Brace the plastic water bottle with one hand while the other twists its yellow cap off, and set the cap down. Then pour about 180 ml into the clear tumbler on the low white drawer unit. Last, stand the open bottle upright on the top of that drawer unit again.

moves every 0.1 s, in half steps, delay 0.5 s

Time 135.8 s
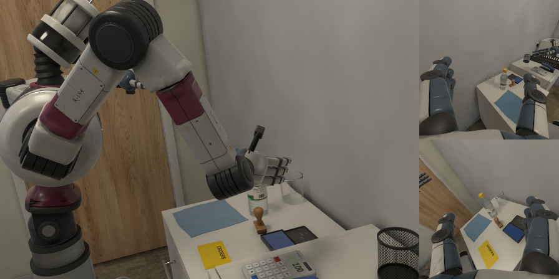C517 R520593494528524593584541464126t500425645i523574647m500574647r477574647e467507428 L446559635593507463463505407126t500576645i523426647m500426647r477426647e315554637

R517494541469518511500e504504500
R513490534468518509500e507506500
R505484527468516509500e505504501
R492482518469516511500e505504501
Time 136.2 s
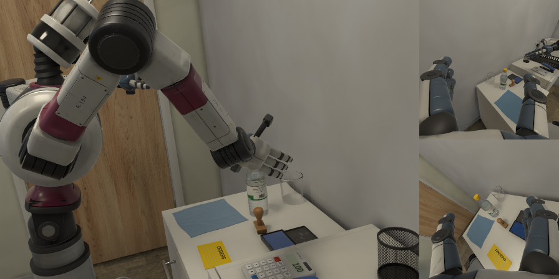C517 R525594511534544583569548446126t500425645i523574647m500574647r477574647e467508426 L446559635593507463463505407126t500576645i523426647m500426647r477426647e315554637

R484478512472514512500e504502502
R479474508474512511500e504504502
R474472504475510513500e503502501
R471472498477508512500e507506503
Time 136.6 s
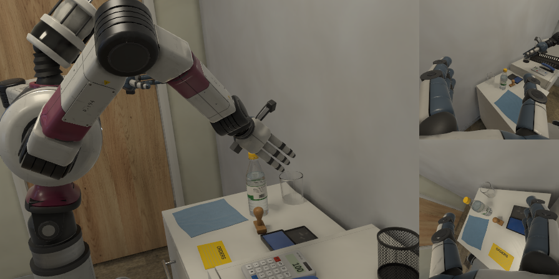C517 R528592518540564565557538428126t500425645i523574647m500574647r477574647e468509427 L446559635593507463463505407126t500576645i523426647m500426647r477426647e315554637

R468472493478506511500e504504500
R469474491480506510500e503502501
R473476490485504509500e503504501
R479478492486502508500e504504502
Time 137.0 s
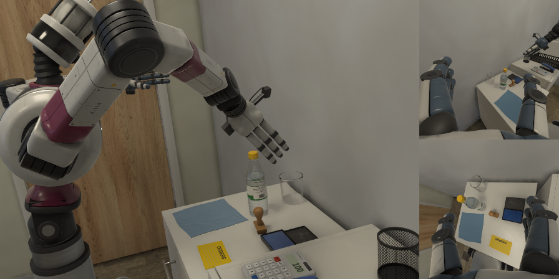C517 R523587519539579548547527416126t500425645i523574647m500574647r477574647e469510427 L446559635593507463463505407126t500576645i523426647m500426647r477426647e315554637

R482482492490502506500e503502501
R485488495492502502500e501500502
R491494496495500503500
hold
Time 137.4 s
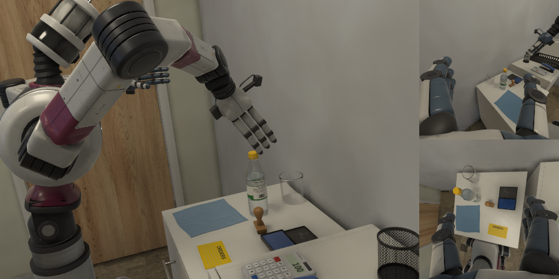C517 R517581518535587535542519411126t500425645i523574647m500574647r477574647e469511427 L446559635593507463463505407126t500576645i523426647m500426647r477426647e315554637

R500498500500500500500
hold
R500500500
hold
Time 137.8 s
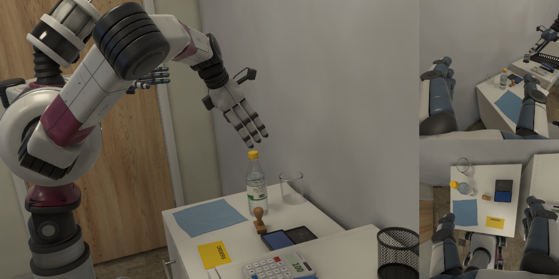C517 R513578516533590529540514410126t500425645i523574647m500574647r477574647e470511427 L446559635593507463463505407126t500576645i523426647m500426647r477426647e315554637

hold
hold
L507504500500498500500
L520512502501496502500
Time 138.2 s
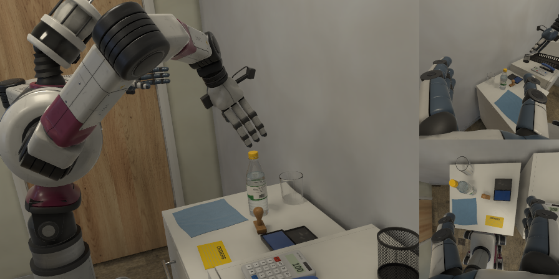C517 R513577516532590528540514410126t500425645i523574647m500574647r477574647e470511427 L446559635593507463463505407126t500576645i523426647m500426647r477426647e315554637

L536520502503494501500e524516525
L551526500503492501500e536526537
L563528497503490498500e547526544
L574526491507488496500e559524549
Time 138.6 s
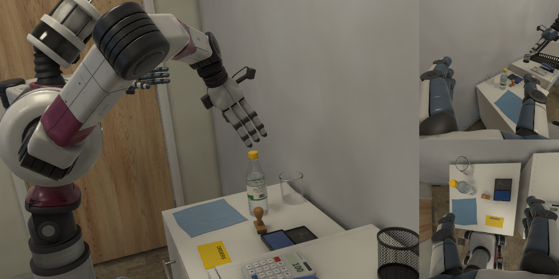C517 R513578516532590528540514410126t500425645i523574647m500574647r477574647e470511427 L447559635593507464463505407126t500576645i523426647m500426647r477426647e316554637

L584520481509486492500e577526552
L591508469508486486500
L593492457508488479500
L590476440509490472500
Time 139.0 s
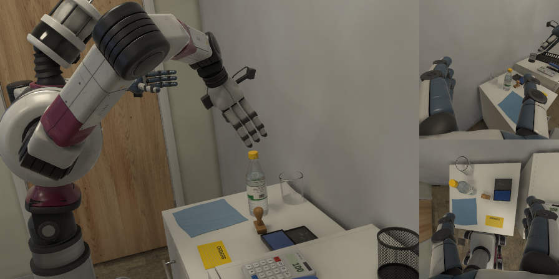C517 R513578516532590528540514410126t500425645i523574647m500574647r477574647e469511427 L459565635595507470469508405126t500576645i523426647m500426647r477426647e323558645

L582472423504492467500
L576500416494496478500
L571556416483498499500e638496521
L566604419479496515500e639508511
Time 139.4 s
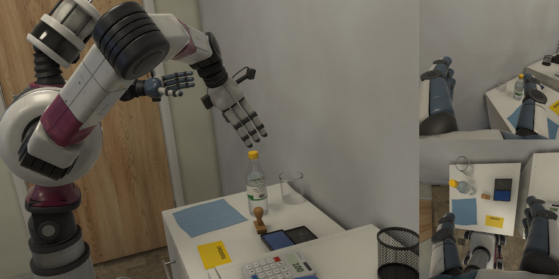C517 R513578516532590528540514410126t500425645i523574647m500574647r477574647e470511427 L476566629597499477478516404126t500576645i523426647m500426647r477426647e342563656

L556628418479494524500e636522498
L541630415486494527500e631526485
L523630414489494528500e623530476
L509626418493492527500e611534471
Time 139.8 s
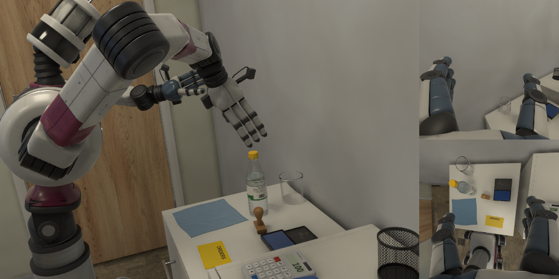C517 R513578516532590528540514410126t500425645i523574647m500574647r477574647e469511427 L493567612597486481483515403126t500576645i523426647m500426647r477426647e369563663

L498618422496492525500e601536463
L488604428500494523500e588534460
L481588437501496521500e574532461
L480574447501496518500e560528464
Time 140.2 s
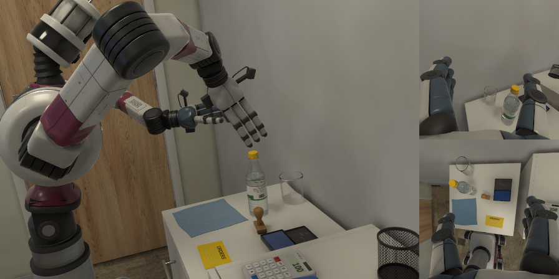C517 R513578516532590528540514410126t500425645i523574647m500574647r477574647e470511427 L502595595599501486486500401126t500576645i523426647m500426647r477426647e397569661

L482558457504498514500e546524468
L483542468503498510500e533518473
L488528479501498506500
L494514490500500504500
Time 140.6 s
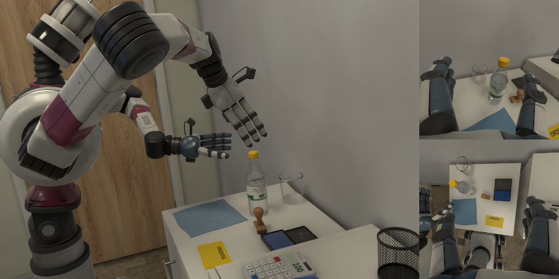C517 R513578516532590528540514410126t500425645i523574647m500574647r477574647e470511427 L500618579598517491491497400126t500576645i523426647m500426647r477426647e417577653

hold
hold
hold
R499498503t500508500i500492500m500492500r500492500 L521514499t500492500i500509500m500509500r500509500
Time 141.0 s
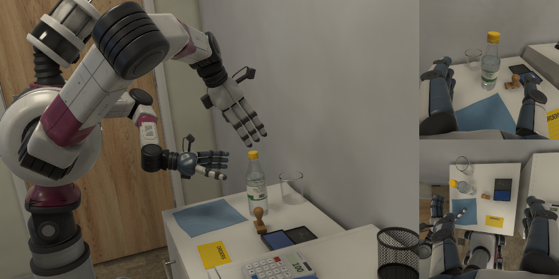C517 R513578516532590528540514410126t500425645i523574647m500574647r477574647e469510427 L496628572597525493493498400126t500576645i523426647m500426647r477426647e424581647

R499496505t500512500i500488500m500488500r500488500 L542530501t500488500i500512500m500512500r500512500
R498494508t500511500i500489500m500489500r500489500 L558542500t500489500i500511500m500511500r500511500
R496492509t500509499i500490499m500490499r500490499 L567546500t500491499i500511499m500511499r500511499
R496492509500498500500t500507499i500489499m500489499r500489499 L569540499t500493500i500511500m500511500r500511500
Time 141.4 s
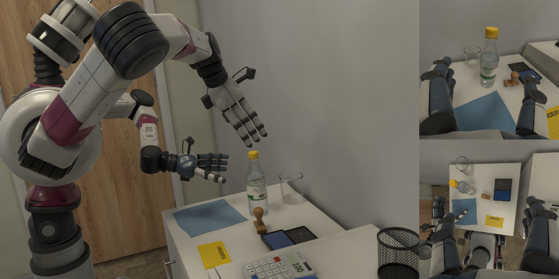C517 R513578516532590528540514410126t500425645i523574647m500574647r477574647e470511427 L496628572596526492493498400126t500576645i523426647m500426647r477426647e424581647

R497492511t500506500i500489500m500489500r500489500 L566530498t500494500i500504500m500504500r500504500
R498492513t500506500i500488500m500488500r500488500 L559520498t500493500i500504500m500504500r500504500
R495492512t500507500i500487500m500487500r500487500 L546510499t500500501
R497496507499500498500t500509500i500488500m500488500r500488500 L524504497t500490501i500510500m500510500r500510500
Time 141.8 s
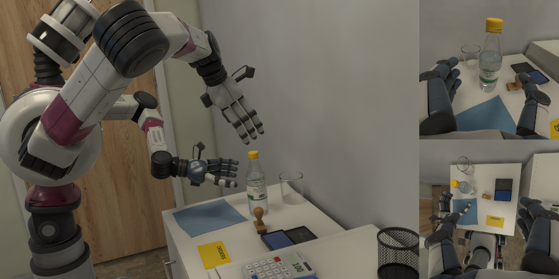C517 R513576517532590528540514410106t500437645i523560647m500560647r477560647e469510428 L508636572596526492493498400105t500563645i523440647m500440647r477440647e430584642

Rt500510500i500495500m500495500r500495500 L509500499t500497499i500501500m500501500r500501500
Rt500510500i500495500m500495500r500495500 Lt500496499i500502500m500502500r500502500
Rt500510500i500496500m500496500r500496500 Lt500500499i500497500m500497500r500497500
Rt500510499
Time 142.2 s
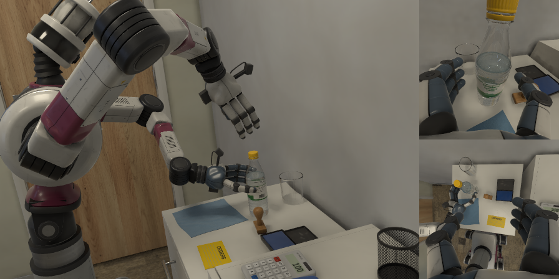C517 R512575520532590528541514410081t500445645i523543646m500543646r477543646e469508430 L521641571596526493493498400093t500558646i523448647m500448647r477448647e435585637

Rt500500499i500499500m500499500r500499500 Li500498500m500498500r500498500
Rt500506499i500495499m500495499r500495499
R499498505500498500500t500503500i500499500m500499500r500499500 Lt500491500i500508500m500508500r500508500
R496496514t500508500i500496500m500496500r500496500 Lt500487500i500512500m500512500r500512500
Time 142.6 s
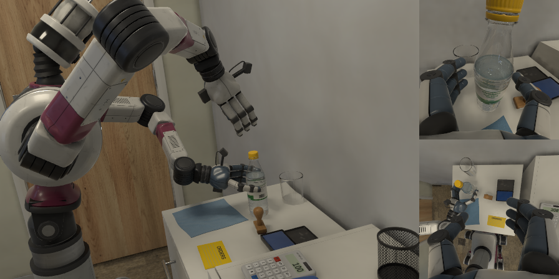C517 R512575520533590528541513410065t500455645i523537647m500537647r477537647e469508431 L522641571596526492493498400086t500553645i523450647m500450647r477450647e436585636

R495494519498498501500t500518497i500492499m500492499r500492499e507500517 Li500512500m500512500r500512500
R496494521t500501500i500501500m500501500r500501500 Li500512500m500512500r500512500
R497496518500498500500 Lt500507500i500512500m500512500r500512500
R495498519t500493501 Lt500505500i500501500m500501500r500501500
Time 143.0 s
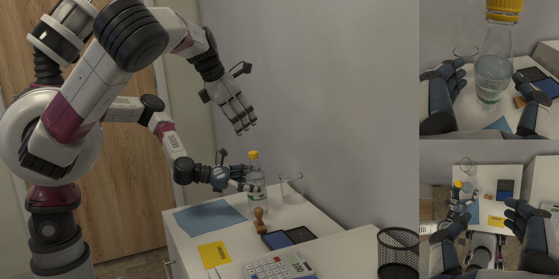C517 R512574520533590528542513410057t500459645i523534646m500534646r477534646e469508431 L521641571596526492493498400084t500552645i523450647m500450647r477450647e435585636

R493500520500498500500 Lt500494499i500502499m500502499r500502499
R494502522 Lt500475496i500510498m500511498r500511498
R494502522500498500500 Lt500466492i500516496m500516496r500516496
R493504523499498498500 Lt500471493i500514497m500516497r500516497
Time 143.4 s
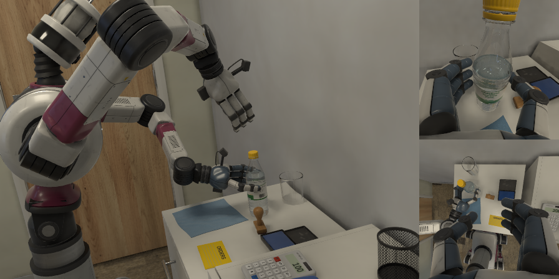C517 R511573524532591528543513411049t500466644i523533646m500533646r477533646e470507435 L522641571596526492493498400061t500544646i523465647m500465647r477465647e436585637

R493504523499498498500 Lt500469492i500517497m500519496r500519496
R494502525 Lm500520496r500519496
R494500525500498500500 Lm500519496
R493500523e508502521
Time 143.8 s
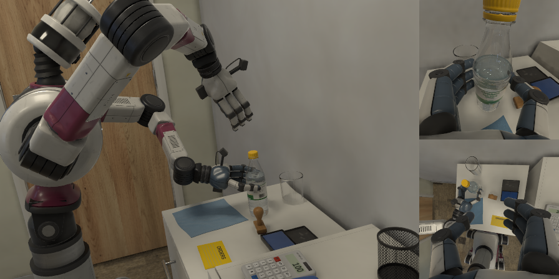C517 R509574529532591528544512411055t500463645i523535646m500535646r477535646e471506439 L521641571596526493493498400054t500540644i523469646m500468646r477468646e436585637

R492502521500498500500
R495504519500498500500
R498504515
hold
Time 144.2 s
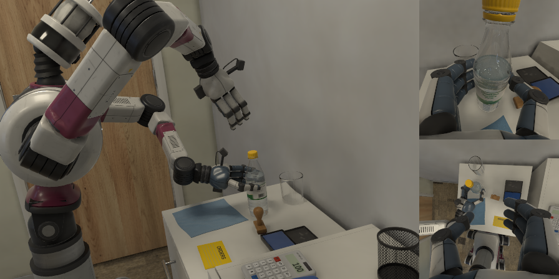C517 R508574534532591528545511412055t500463645i523535646m500535646r477535646e471505444 L521641571596526493493498400053t500539644i523470646m500469646r477469646e436585637

hold
hold
R498502504499498498500 L497490499
R495504508 L496478500499500498500
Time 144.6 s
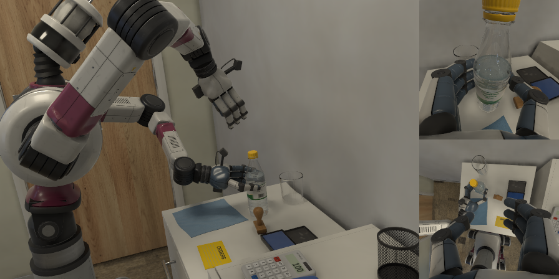C517 R507575538531591528546511412055t500463645i523535646m500535646r477535646e472505448 L521641571596526493493498400053t500539644i523470646m500469646r477469646e436585636

R494506510499498498500 L493458500
R495508512 L492446498501500497500
R495510512 L489436493506502494500
R495510512 L486436485513508490500e496474509
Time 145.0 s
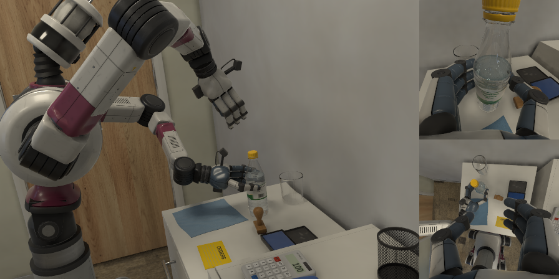C517 R507575539532591528547511412055t500463645i523535646m500535646r477535646e472505448 L521641571596526493493498400053t500539644i523470646m500469646r477469646e435585637

R497508511499498498500 L486450476519512484500
R496508509 L489466469521514481500
R498510508 L490480467522514478500
R498508508 L491482468522514478500
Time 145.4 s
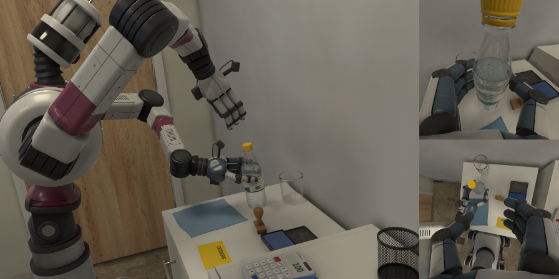C517 R506577541532590528548510413055t500463645i523535646m500535646r477535646e473504451 L519630570597524492492500400052t500539644i523471646m500469646r477469646e435579639

R498506508 L493484472519512482500
R497506507 L495484475519512484500
R499506505 L496488481515510486500
R498504504 L496492486510508489500
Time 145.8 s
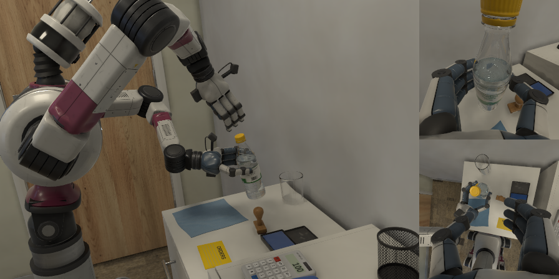C517 R505579543532590528548509413055t500463645i523535646m500535646r477535646e473504453 L517622564598512486484516403052t500539644i523471646m500469646r477469646e436578638

R498502504 L498494492
hold
hold
L498500501502500499500
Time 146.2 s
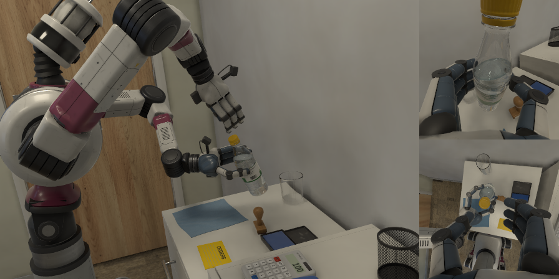C517 R505580545533590528548509413055t500463645i523535646m500535646r477535646e473504455 L516619559597502478478532408052t500539644i523471646m500469646r477469646e438577637

hold
R500502500t500503500i500498500m500498500r500498500
R501516509498502497500t500506500i500497500m500497500r500497500e505504516
R503534517494506494500t500502500i500498500m500498500r500498500
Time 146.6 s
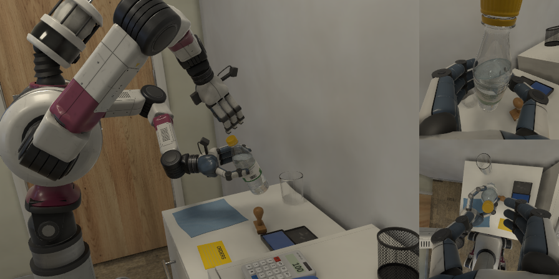C517 R505580545533590528548509413055t500463645i523535646m500535646r477535646e473504456 L515618558597501477478533408052t500539644i523471646m500469646r477469646e438577636

R506546522494506494500t500508499i500496500m500496500r500496500 L500498500
R508548521494506494500t500499500i500500501m500500501r500500501
R510542513
R510530508499502498500i500501500m500501500r500501500
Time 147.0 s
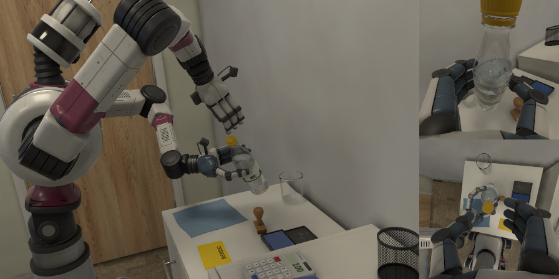C517 R505582546533590527548509413052t500464645i523534646m500534646r477534646e474504457 L515619558597501477478534409052t500539644i523471646m500469646r477469646e438577636

R507516503
hold
hold
hold
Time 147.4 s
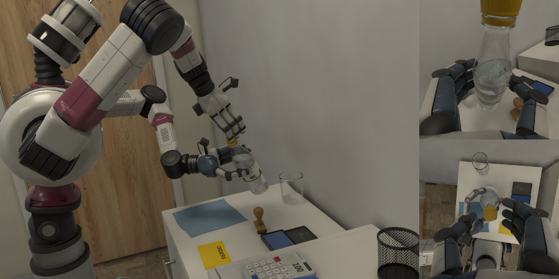C517 R507591550538590522545503411048t500467644i523533647m500533647r477533647e474505467 L515618558597501477478534409052t500539644i523471646m500469646r477469646e438577636

R500500500t500504500i500496500m500496500r500496500
Ri500495500m500495500r500495500
Rt500505500i500495500m500495500r500495500
Rt500505500i500495500m500495500r500495500
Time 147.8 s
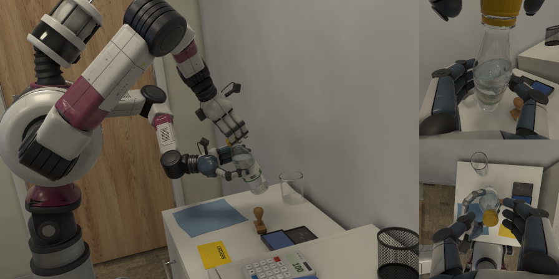C517 R508593550538590522544503410050t500465645i523533647m500533647r477533647e475506468 L515618558597501477478534409052t500539644i523471646m500469646r477469646e438577636

Rt500505500i500495500m500495500r500495500
Rt500505500i500495500m500495500r500495500
Rt500504500i500495500m500495500r500495500
Rt500504500i500495500m500495500r500495500
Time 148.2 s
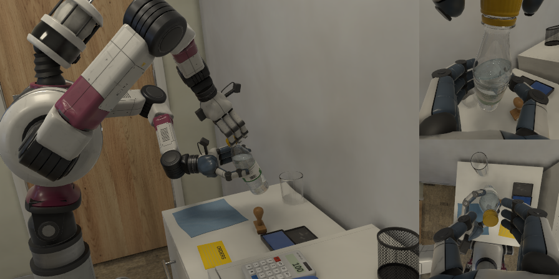C517 R508593550538590522544503410043t500468645i523529647m500529647r477529647e475506468 L515618558597501477478534409052t500539644i523471646m500469646r477469646e438577636

Rt500504500i500495500m500495500r500495500
Rt500504500i500495500m500495500r500495500
Rt500504500i500495500m500495500r500500499
Rt500504500i500495500m500500499r500501500
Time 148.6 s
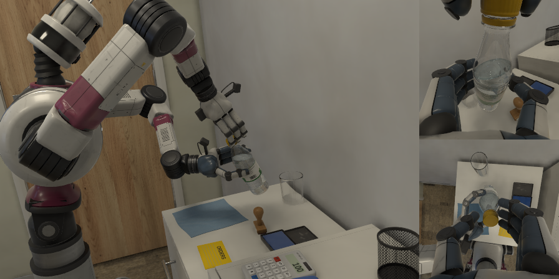C517 R508593550538590522544503410032t500474645i523523647m500523647r477523647e475506468 L515618558597501477478534409052t500539644i523471646m500469646r477469646e438577636

Rt500504500i500495500m500501500
Rt500499500i500495500
Ri500495500
Ri500495500
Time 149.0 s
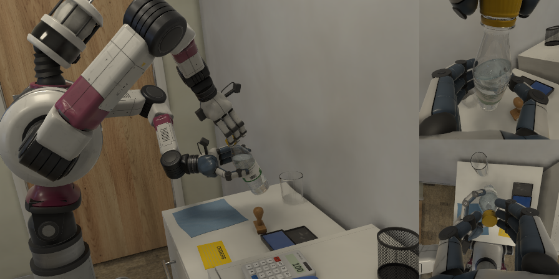C517 R508593550538590522544503410023t500478645i523517647m500519647r477520647e475506468 L515618558597501477478534409052t500539644i523471646m500469646r477469646e438577636

Ri500495500
Ri500495500
Rt500501500i500499500m500498500r500499500
Rt500513496i500495497m500492498r500493498
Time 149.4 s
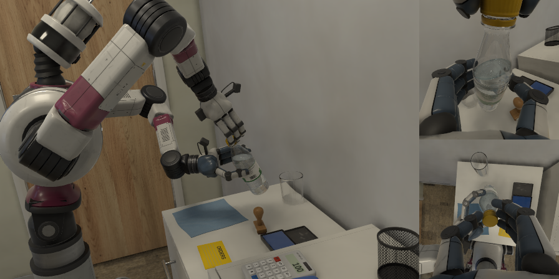C517 R508593550538590522544503410024t500479645i523512647m500521647r477521647e475506468 L515619558597501477478534409052t500539644i523471646m500469646r477469646e438577636

Rt500524489i500489494m500486495r500486495
Rt500530484i500485492m500482493r500482493
Ri500489495m500482493r500482493
Rt500526486i500493497m500481493r500479492
